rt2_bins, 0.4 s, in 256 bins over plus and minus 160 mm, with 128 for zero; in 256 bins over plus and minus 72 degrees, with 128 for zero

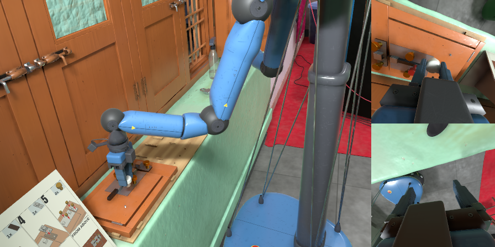R 379 -481 133, 0 0 -100, 0 -100 0, 94. L 430 486 115, 0 0 -100, -22 98 0, 34. Base. Camera -230 1166 791, 45 -76 -47, -88 -47 -9

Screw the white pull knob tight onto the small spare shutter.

0 128 128 128 128 128 128 0 115 164 103 128 128 159 255 128 128 128
